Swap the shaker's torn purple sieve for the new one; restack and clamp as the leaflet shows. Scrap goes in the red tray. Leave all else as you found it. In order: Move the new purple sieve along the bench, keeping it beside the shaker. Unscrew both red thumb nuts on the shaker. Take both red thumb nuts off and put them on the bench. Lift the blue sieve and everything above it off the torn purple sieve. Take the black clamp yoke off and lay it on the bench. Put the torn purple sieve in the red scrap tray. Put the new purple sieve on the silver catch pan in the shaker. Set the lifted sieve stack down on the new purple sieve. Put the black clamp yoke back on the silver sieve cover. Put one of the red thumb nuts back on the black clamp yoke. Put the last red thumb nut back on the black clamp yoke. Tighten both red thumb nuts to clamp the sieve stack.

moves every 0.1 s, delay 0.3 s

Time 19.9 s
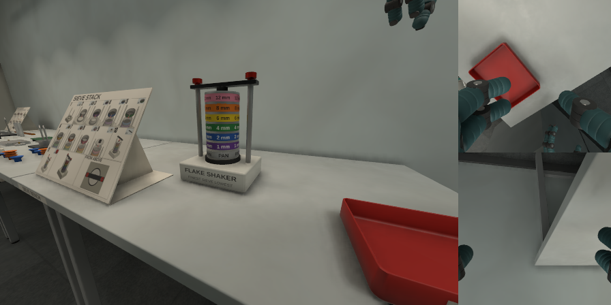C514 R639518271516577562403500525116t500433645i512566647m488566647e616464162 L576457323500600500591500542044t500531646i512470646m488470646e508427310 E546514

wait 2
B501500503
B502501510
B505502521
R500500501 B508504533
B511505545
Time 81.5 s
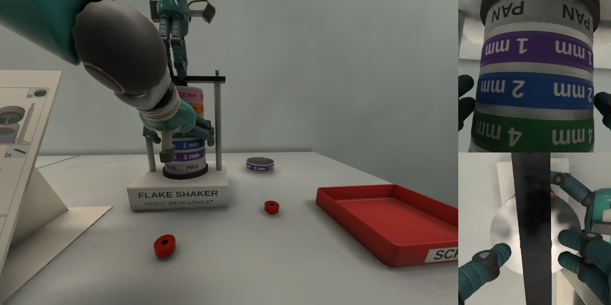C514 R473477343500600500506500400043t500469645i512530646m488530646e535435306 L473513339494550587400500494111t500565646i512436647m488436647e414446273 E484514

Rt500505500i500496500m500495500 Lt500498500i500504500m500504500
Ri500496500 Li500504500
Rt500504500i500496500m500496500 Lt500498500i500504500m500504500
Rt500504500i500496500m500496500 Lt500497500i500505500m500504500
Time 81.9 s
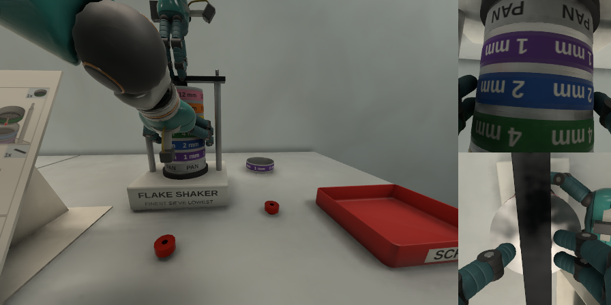C514 R473477343500600500506500400033t500475645i512525646m488525646e535435306 L473513339494550587400500494102t500560646i512441647m488440647e414446273 E484514

Rt500504500i500496500m500495500 Li500505500
Rt500501500i500499500m500499500 Lt500502500i500499500m500499500
Rt500509497i500493498m500493498 Lt500491501i500507501m500507501
Rt500519492i500486495m500486495 L499500500t500479501i500516501m500515501
Rt500525488i500481492m500481492 Lt500471499i500523500m500522500
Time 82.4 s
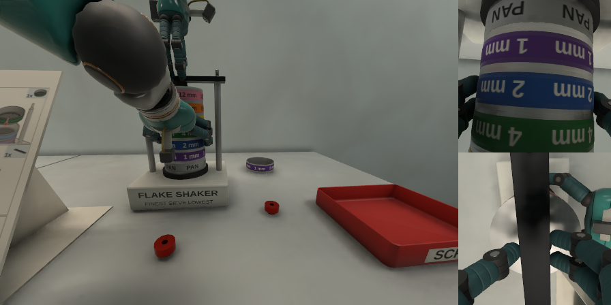C514 R473477343500600500506500400025t500479646i512521647m488521647e535435306 L473513339494550587400500494097t500558646i512444647m488444647e414446273 E484514

R500496500t500523489 Li500523500
R500488500t500524489i500480492m500480492 Lt500472498i500525499m500523499
R500480499i500480493
R500478499
R506478499
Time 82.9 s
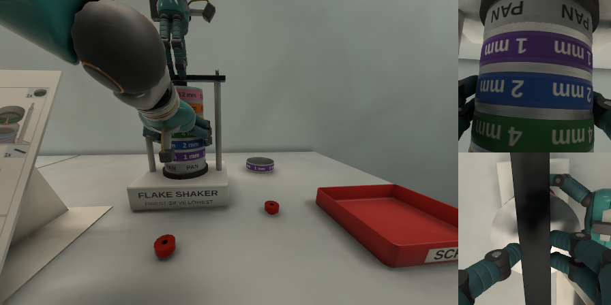C514 R473476343500600500506500400022t500481645i512520646m488520646e535435306 L473513339494550587400500494093t500555646i512445647m488446647e413446273 E484514

R518478499
R533483500e533489504
R546492503e549493507
R553500505e555498507
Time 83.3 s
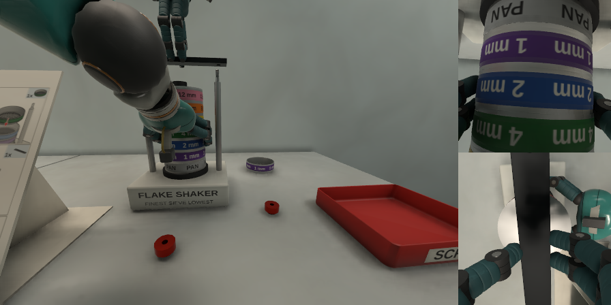C514 R475467342500600500506500400022t500481645i512520646m488520646e533431303 L473513339494550587400500494093t500556646i512446647m488446647e414446273 E484514

R554501506e553499504
R554503506e550502501
R554501506e547503498
R554503506e544505496
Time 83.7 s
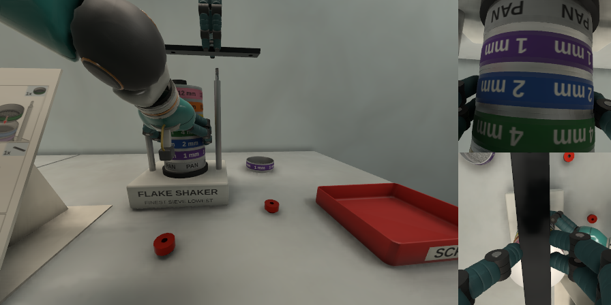C514 R495463344500600500506500400022t500481645i512520646m488520646e552428306 L473512339494550587400500494093t500556646i512446647m488446647e413445273 E484514

R554505506e544506493
R547515505e540510493
R538530505e535515495
R525542504e529518496
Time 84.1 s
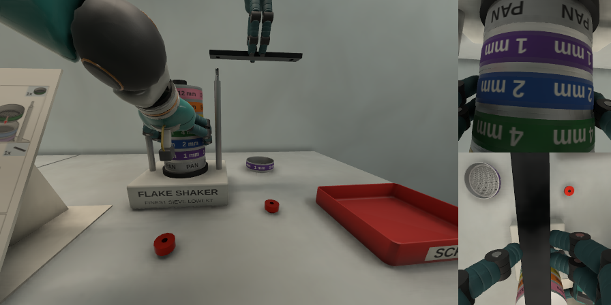C514 R518465346500600500506500400022t500481645i512520646m488520646e573429305 L473512339494550587400500494093t500556646i512446647m488446647e413445273 E484514

R512549502e520519499
R503553500e512519502
R500555500e508521504
R499553500e506518504
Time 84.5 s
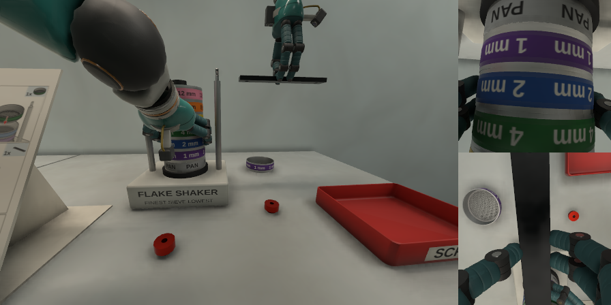C514 R533482348500600500506500400022t500481645i512520646m488520646e591437303 L473513339494550587400500494093t500556646i512446647m488446647e413445273 E484514

R500554500
R500553500
R500555500
R500553500e499521505
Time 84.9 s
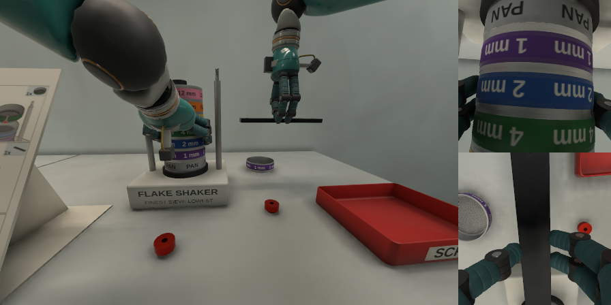C514 R533506348500600500506500400022t500481645i512520646m488520646e593445305 L473512339494550587400500494093t500556646i512446647m488446647e413445273 E484514

R499552500e497520505
R499544500e497517504
R500533500e498515503
R500523500e498510502 L500498500
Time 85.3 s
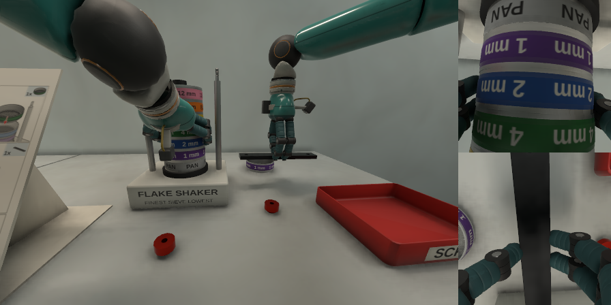C514 R533526348501600499506499400022t500481645i512520646m488520646e593453307 L473512339494550587400500494093t500556646i512446647m488446647e413445273 E484514

R500517500e499507501 L500494500
R500512500e499505501 L500490500
R500512499e499505501 L500487500
R500509499 L501490499
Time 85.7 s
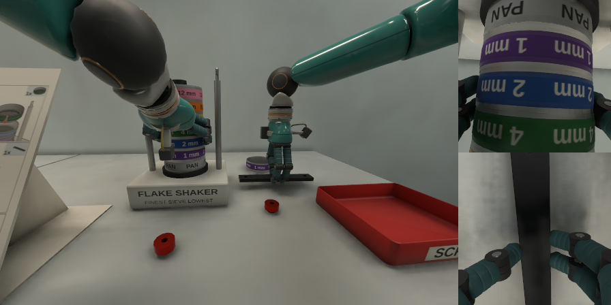C514 R533541348500600500506500400022t500481645i512520646m488520646e592460308 L473512339494550586400500494092t500556646i512446647m488447647e413445273 E484514

R500504500 L501492499
Le502495499
hold
hold
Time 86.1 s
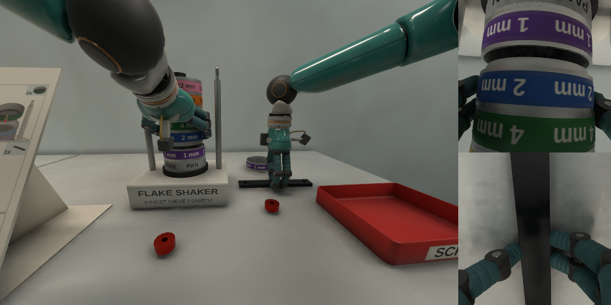C514 R533544348500600500506500400022t500481645i512520646m488520646e591461309 L473508339494550587400500494092t500556646i512446647m488447647e413442272 E484514

Rt500512496i500490497m500490497 L501497492
Rt500500501i500499500m500499500 L502492483
R501502500t500498500i500501500m500501500 L502486478
R501500499t500497500i500503500m500503500 L502481479
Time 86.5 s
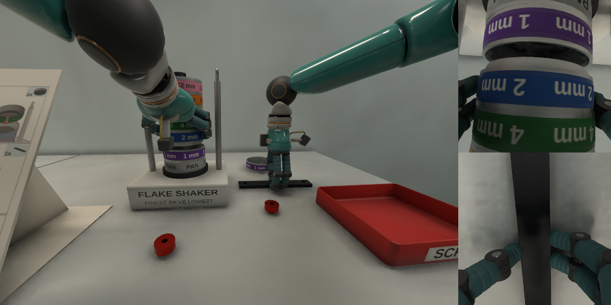C514 R533544348500600500506499400022t500481645i512520646m488520646e591461309 L473508337494550587400500494092t500556646i512446647m488447647e413442272 E484514

R501491499t500496500i500504500m500504500 L501473486e498479491
R500479499t500492500i500508500m500508500e501494499 L501466492e498475488
R499465499501502501500t500484500i500515500m500515500e506485496 L501460496e497475486
R499461494501505502500t500478500i500522500m500522500e509481494 L500464496e496478486
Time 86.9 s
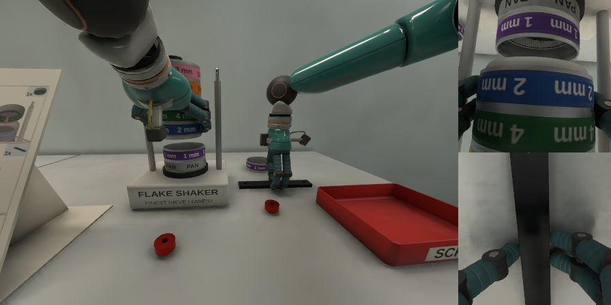C514 R533544348501600500507500400027t500478645i512522646m488522646e591461309 L474503330495550587400500494092t500556646i512446647m488447647e412438270 E484514

R496462487502513504500t500474500i500526500m500526500 L500461498e496477484
R493471479503522507500t500476500i500528500m500528500 L501460498e496478484
R492480474504528509500t500481500 L501462498e495480484
R491482474504529509500t500488500 L500461499e497481484
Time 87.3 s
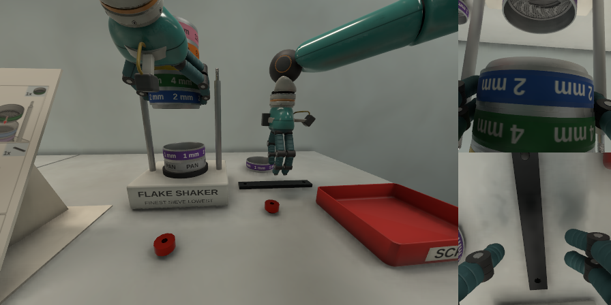C514 R532527345497600502497502400072t500455646i512544647m488544647e595453305 L474485328494550587400500493092t500556646i512446647m488447647e410425263 E484514

R491485472504530509500 L496462499e495483483
R490485473504530509500 L491464500e492486482
R490484472504530509500 L482470501501498499500e487490481
R488485473504530509500 L473479502500497499500
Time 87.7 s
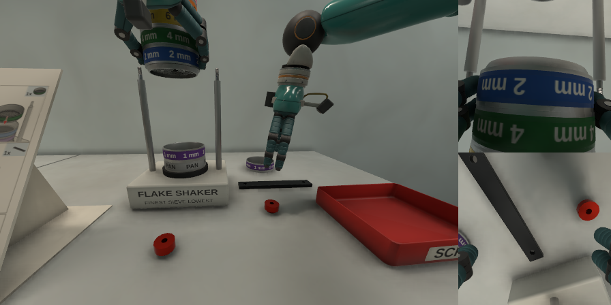C514 R528519334487598512456506411110t500436646i512563647m488563647e603449300 L473469328494550586400499493092t500556646i512446647m488447647e408418256 E484514

R479489476506530509500 L466488504500496500500
R469494479507528508500 L464495504501496500500
R459499484508525506500 L463499505501495500500
R453503489508523505500 L463499504500495500500
